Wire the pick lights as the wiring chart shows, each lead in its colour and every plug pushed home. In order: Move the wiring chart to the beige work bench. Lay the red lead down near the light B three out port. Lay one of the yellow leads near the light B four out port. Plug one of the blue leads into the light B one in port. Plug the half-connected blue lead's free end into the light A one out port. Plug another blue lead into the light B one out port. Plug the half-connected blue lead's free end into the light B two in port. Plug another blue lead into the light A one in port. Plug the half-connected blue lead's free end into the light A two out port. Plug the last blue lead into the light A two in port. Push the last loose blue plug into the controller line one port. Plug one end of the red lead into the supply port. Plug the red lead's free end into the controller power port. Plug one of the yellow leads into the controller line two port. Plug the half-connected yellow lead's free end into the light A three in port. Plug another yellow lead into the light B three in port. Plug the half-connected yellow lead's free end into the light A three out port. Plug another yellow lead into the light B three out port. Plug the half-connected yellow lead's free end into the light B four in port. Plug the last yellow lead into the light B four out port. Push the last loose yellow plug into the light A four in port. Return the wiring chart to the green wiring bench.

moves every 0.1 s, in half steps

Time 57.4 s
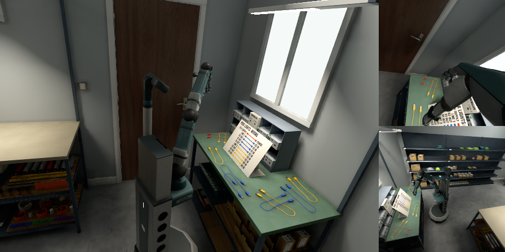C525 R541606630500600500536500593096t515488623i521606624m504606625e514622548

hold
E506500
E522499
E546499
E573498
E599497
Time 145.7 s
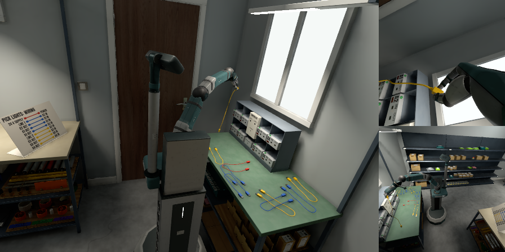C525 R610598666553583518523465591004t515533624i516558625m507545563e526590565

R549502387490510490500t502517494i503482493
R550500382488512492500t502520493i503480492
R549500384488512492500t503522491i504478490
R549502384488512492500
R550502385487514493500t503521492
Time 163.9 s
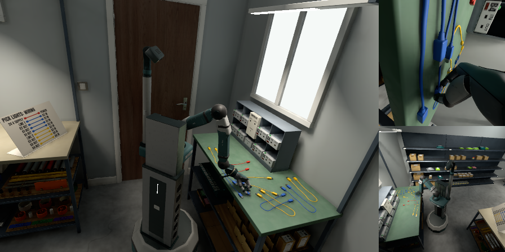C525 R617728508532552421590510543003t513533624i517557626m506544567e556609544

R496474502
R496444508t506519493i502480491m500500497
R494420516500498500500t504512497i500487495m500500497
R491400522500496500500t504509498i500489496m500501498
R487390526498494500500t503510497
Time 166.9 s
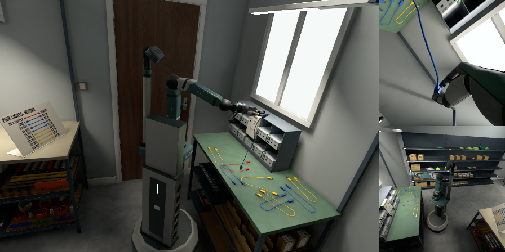C525 R617599520556485418583515554005t517531624i516557625m506545563e483577576

hold
hold
hold
hold
hold
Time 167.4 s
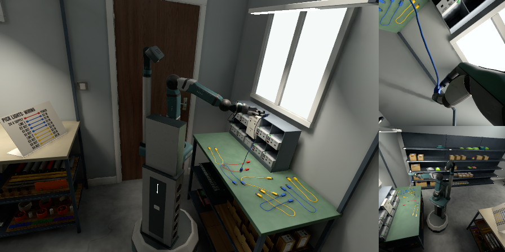C525 R617599520556485418583515554005t517531624i516557625m506545563e483577576

hold
Rt500510498i501490497
hold
hold
B500500503
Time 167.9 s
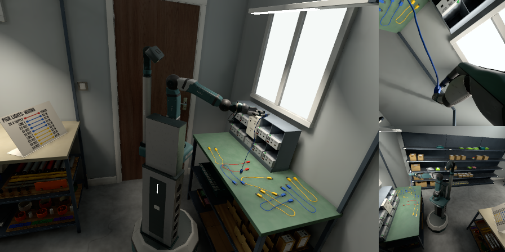C525 R617599520556485418583515554005t516532624i516558626m506545563e483577576

B500500512
B500500525
B500500537
R500500502 B500500547
B500500556
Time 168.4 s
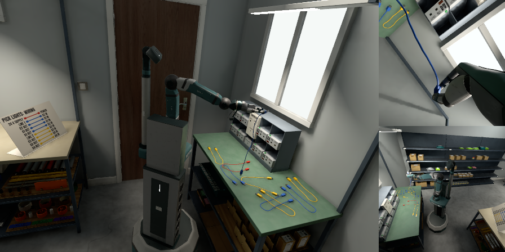C525 R621599537566485426575515564005t516532624i516558626m506545563e481577575

B500500564
B500500570
B500500574
R501500502 B500500576
B500500577
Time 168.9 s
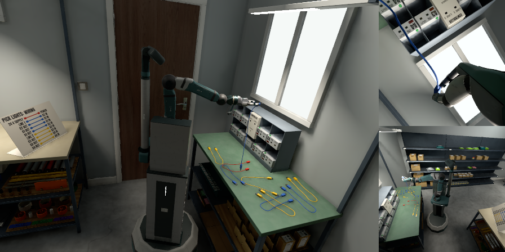C525 R622599574583485447555515582005t516532624i516558626m506545563e477577573

B500500576
B500500573
B500500568
R500500500 B500500562
B500500554
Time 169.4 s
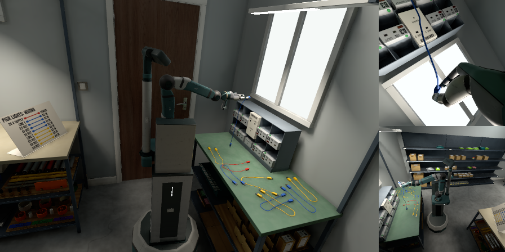C525 R613599608594485470532515594005t516532624i516558626m506545563e474577569

B500500545
R500500500 B500500534
B500500522
R500500500t500510497 B500500511
R501500499 B494500503
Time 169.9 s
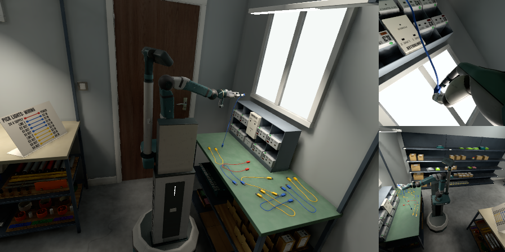C525 R608599619597485479523515596005t516532624i516558626m506545563e472577567

B481500499
B466500499
B455500499
B449500499
B449500499
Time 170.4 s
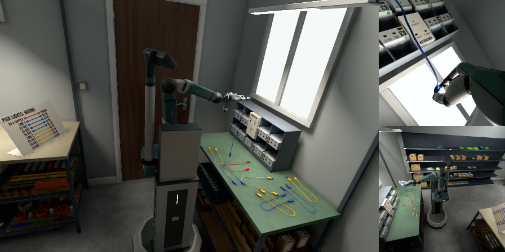C525 R614599598597485479523515596005t516532624i516558626m506545563e478577549

B456500500
B468500500
B483500500
B496500496
B501500488
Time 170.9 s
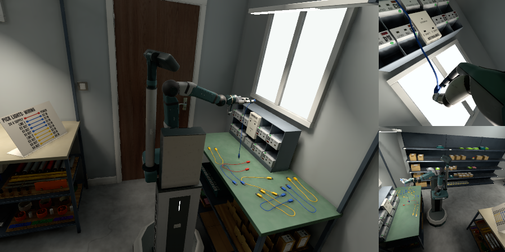C525 R618599586596485479524514596005t516532624i516558626m506545563e482577535

B501500477
R501500496 B500500466
B500500456
R500500500 B500500448
B500500440
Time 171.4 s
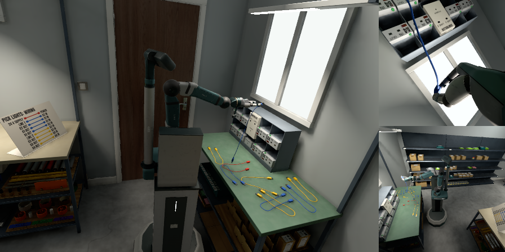C525 R626599566592485463539515591005t516532624i516558626m506545563e483577538

B500500433
R501500498 B500500428
B500500424
B500500421
B500500421
